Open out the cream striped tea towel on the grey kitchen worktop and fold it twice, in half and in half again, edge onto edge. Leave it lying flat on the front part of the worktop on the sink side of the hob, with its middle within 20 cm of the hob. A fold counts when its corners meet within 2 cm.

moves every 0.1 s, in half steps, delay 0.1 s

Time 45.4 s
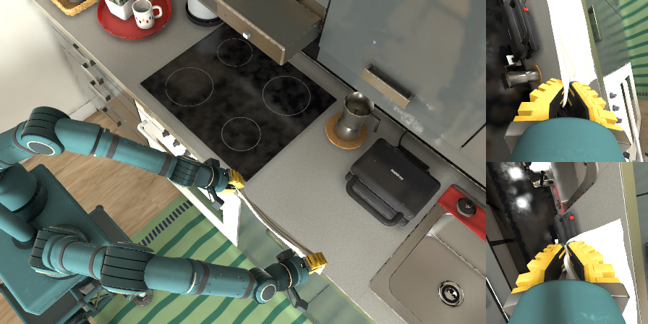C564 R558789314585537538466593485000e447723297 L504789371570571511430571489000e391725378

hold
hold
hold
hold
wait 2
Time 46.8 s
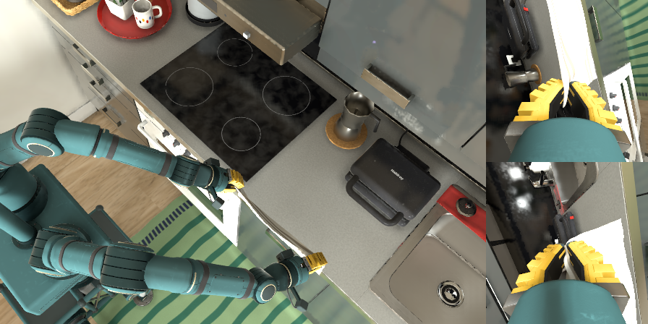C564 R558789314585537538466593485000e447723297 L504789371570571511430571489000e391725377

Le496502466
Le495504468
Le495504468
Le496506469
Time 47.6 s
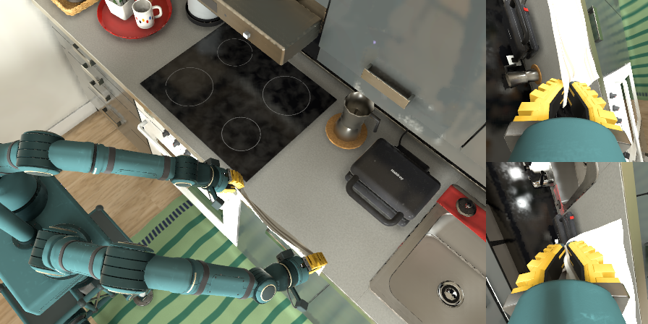C564 R558789314585537537466593485000e447723297 L504789371570571511430571489000e390727365

Le498512470
Le497512467
R503500504 L503502504501500498500e501516473
R515502515500502500500 L513500514501500494500e507514490
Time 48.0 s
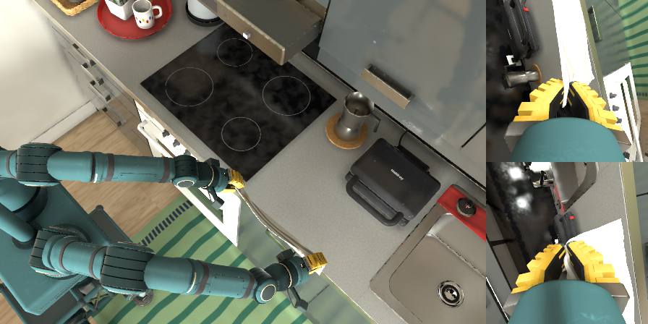C564 R558789314585537537466593485000e447723297 L504789371570571511430571489000e389730358

R531504530500504500500 L530502530502498488500
R553506549500506500500 L552506551504496480500
R568508564501508498500 L570510565505496473500
R580508575502510496500 L582510576506496467500
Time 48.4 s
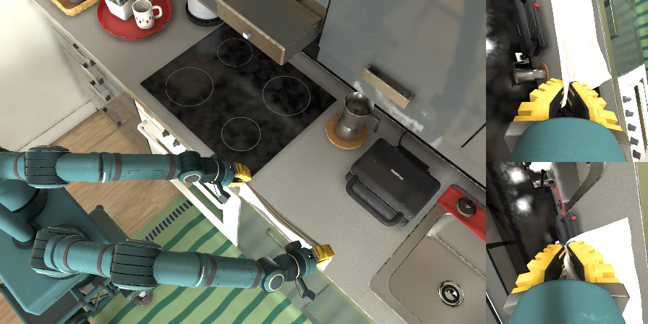C564 R566789321586537535466593486000e451726299 L511790379577563514438578489000e393734359

R581508578501510498500 L583508579507494465500
R578510574501510498500 L577510576506494467500
R570516565502510496500 L567516566505496469500
R551530548 L550528550504498475500
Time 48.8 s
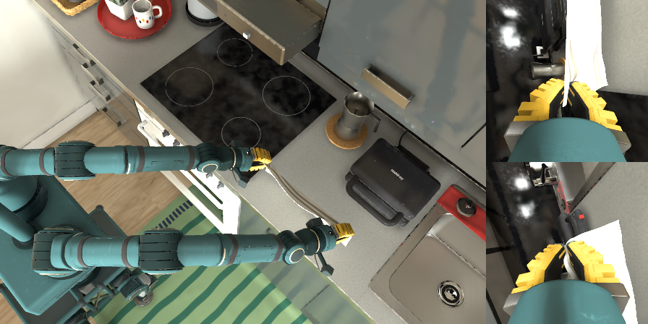C564 R582792337589535530466594489000e462737309 L527792394588543520458590491000e403746369

R527542526 L527542526501498485500
R502550496 L501550498502496492500
R482554479500498500500 L481556481
R469554470498496499500 L468556471501496498500
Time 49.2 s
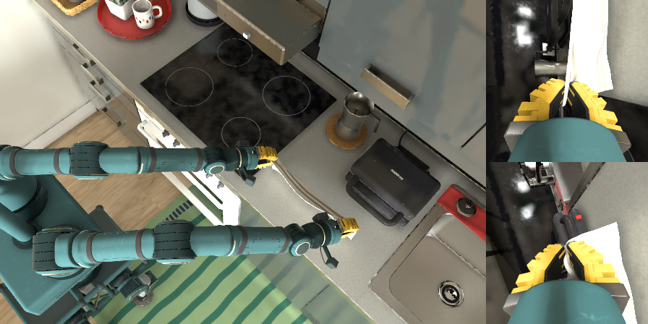C564 R586801341589534528467594490000e467746316 L531801398591535522466594492000e408756374

R463554464498494499500 L463552467498494499500
R459554462500494500500 L460554460500492500500
R459554458500492500500 L460552460500492500500
R459550462501492498500 L459548462501492498500
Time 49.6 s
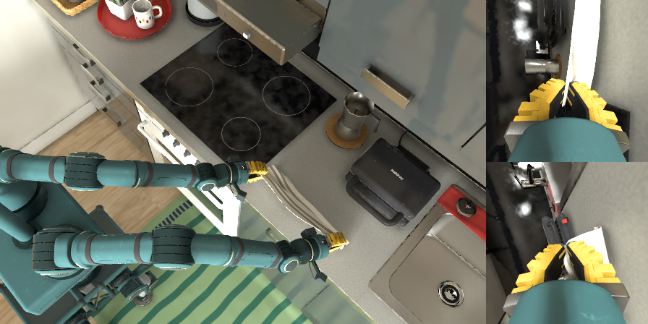C564 R579812333588534532468594488000e467746313 L524812391590534526467594491000e407756366

R459546462502490496500 L457546461502490496500e482520429
R457542461504488493500 L457542457503488495500e477532415
R456536458505486491500 L457536457503486490500e477536420
R457532461505486491500 L459530462504486488500e478524440
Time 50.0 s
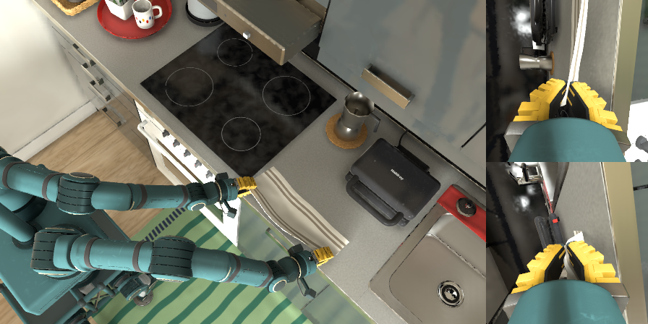C564 R570821325587531539472595487000e467747307 L515821382589531532471595490000e403759353

R460532465506486489500 L459532467504486488500e484514462
R467532469506488489500 L466532470505486491500e493510483
R476532473505490491500 L475532475504488493500e499512493
R485524485503492495500 L485524485503492495500e503512499
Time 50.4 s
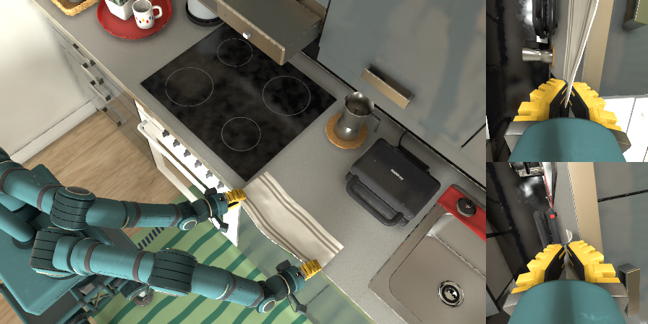C564 R563827318585523547480597489000e467751300 L508827376588523542479597490000e400763344

R492516494 L492516494502496496500e504506505
R496508498501498498500
hold
R500500500
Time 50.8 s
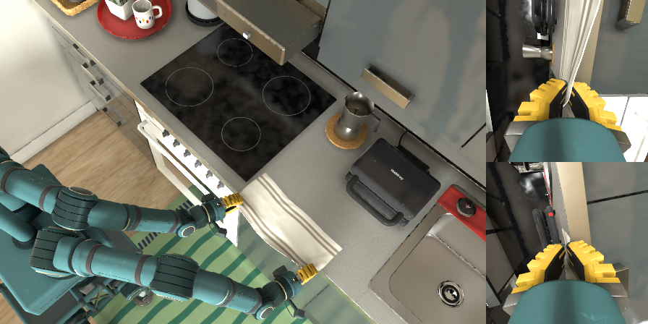C564 R561830317584521550482598489000e467754298 L506830374587521544481598491000e401764344

L500500500
hold
hold
hold
